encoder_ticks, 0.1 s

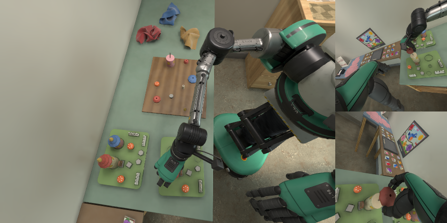R joints 112 19 -97 73 81 -56 30, 657 19 198, 3 -1 -100, 88 48 2, 53, tips 14 10 124, 24 78 126, 6 78 126, -10 43 56, -22 42 51. L joints 100 47 -45 123 75 -115 62, 439 153 361, 0 0 -100, -100 0 0, 96, tips 15 12 123, 21 -106 124, 4 -106 125, -13 -107 122, -28 -104 102. Torso joints 186. Base. Camera 655 30 797, -12 -37 -92, -92 39 -3
3319,2265,949,2880,2969,1409,2394,53,14,10,124,24,78,126,6,78,126,-10,43,56,-22,42,51,3182,2585,1533,3448,2902,742,2758,96,15,12,123,21,-106,124,4,-106,125,-13,-107,122,-28,-104,102,186,0,0,2048

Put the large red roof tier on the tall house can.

3314,2266,947,2883,2961,1415,2399,38,14,20,124,23,73,125,6,74,125,-10,43,56,-22,42,51,3182,2585,1533,3448,2902,741,2758,96,15,12,123,21,-106,124,4,-106,125,-13,-107,122,-28,-104,102,186,0,0,2048
